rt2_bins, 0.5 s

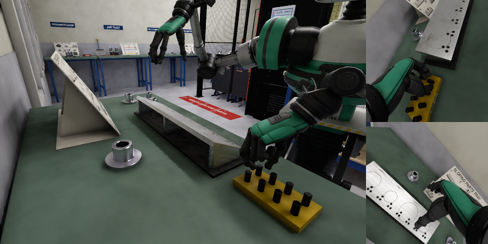R 380 -420 253, -2 1 -100, 100 -1 -2, 96, tips 15 -12 123, 21 106 124, 4 106 125, -13 107 122, -28 104 102. L 445 -52 48, 1 0 -100, -57 82 0, 20, tips 15 -29 124, 23 -64 125, 6 -64 125, -10 -40 66, -21 -39 60. Base. Camera 845 76 307, -67 -64 -38, -69 72 1

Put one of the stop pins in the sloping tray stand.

0 128 128 128 128 128 128 0 128 128 128 128 128 128 128 128 128 128 128 128 128 128 128 127 128 120 128 128 128 202 128 128 128 128 128 128 128 128 128 128 128 128 128 128 128 128 128 128
